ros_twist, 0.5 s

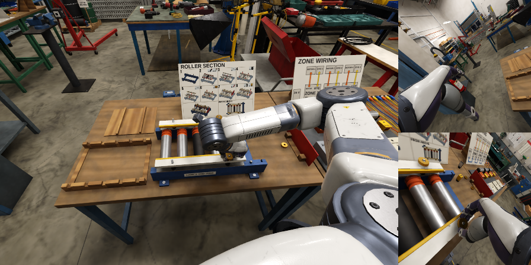R 410 -312 135, 1 0 -100, 11 -99 0, 22, tips 13 28 124, 24 65 125, 5 66 125, -10 43 56, -22 42 51. L 440 396 485, 42 0 -91, -91 0 -42, 96, tips 15 12 123, 21 -106 124, 4 -106 125, -13 -107 122, -28 -104 102. Base. Camera 121 -36 663, 61 -31 -72, -45 -89 0

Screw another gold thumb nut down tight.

right_twist: {linear: {x: 0.000, y: 0.000, z: 0.000}, angular: {x: 0.00, y: 0.00, z: 0.00}}
right_gripper: {position: 0.037}
right_thumb: {thumb_x: -0.009, thumb_y: -0.052, thumb_z: 0.010}
right_index: {index_x: 0.003, index_y: 0.031, index_z: 0.004}
right_middle: {middle_x: 0.000, middle_y: 0.030, middle_z: 0.004}
right_ring: {ring_x: 0.000, ring_y: -0.002, ring_z: 0.004}
right_little: {little_x: -0.001, little_y: -0.002, little_z: 0.004}
left_twist: {linear: {x: 0.000, y: 0.000, z: 0.000}, angular: {x: 0.00, y: 0.00, z: 0.00}}
left_gripper: {position: 0.096}
left_thumb: {thumb_x: 0.000, thumb_y: 0.000, thumb_z: 0.000}
left_index: {index_x: 0.000, index_y: 0.000, index_z: 0.000}
left_middle: {middle_x: 0.000, middle_y: 0.000, middle_z: 0.000}
left_ring: {ring_x: 0.000, ring_y: 0.000, ring_z: 0.000}
left_little: {little_x: 0.000, little_y: 0.000, little_z: 0.000}
cmd_vel: {linear: {x: 0.000, y: 0.000}, angular: {z: 0.000}}
